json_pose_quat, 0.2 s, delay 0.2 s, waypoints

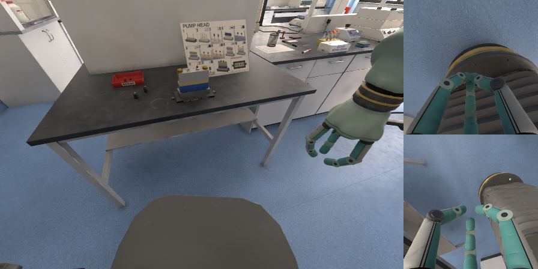R 345 -289 930, 0 0 -100, -77 64 0, 21, tips 0 -18 147, 16 10 146, -16 9 147. L -9 293 385, 1 -12 -99, 99 14 0, 0, tips 0 7 147, 6 -3 147, -5 -3 147. Base. Head 3 45. Camera 104 4 1226, 70 4 -71, 5 -100 0
{"right": {"position": [0.345, -0.289, 0.930], "rotation": [0.000, 0.422, -0.907, 0.001], "gripper": 0.021, "thumb": [0.000, -0.018, 0.147], "index": [0.016, 0.010, 0.146], "middle": [-0.016, 0.009, 0.147]}, "left": {"position": [-0.009, 0.293, 0.385], "rotation": [0.043, 0.655, 0.754, -0.040], "gripper": 0.000, "thumb": [0.000, 0.007, 0.147], "index": [0.006, -0.003, 0.147], "middle": [-0.005, -0.003, 0.147]}, "base": [0.000, 0.000, 0.000], "head": [0.053, 0.786]}

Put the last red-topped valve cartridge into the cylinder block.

{"right": {"position": [0.345, -0.289, 0.931], "rotation": [0.001, 0.422, -0.907, 0.002], "gripper": 0.020, "thumb": [0.000, -0.018, 0.146], "middle": [-0.016, 0.008, 0.146]}, "left": {"position": [-0.027, 0.297, 0.380], "rotation": [0.017, 0.708, 0.706, -0.019], "thumb": [0.000, -0.003, 0.142], "index": [-0.008, 0.005, 0.139], "middle": [0.007, 0.004, 0.139]}}
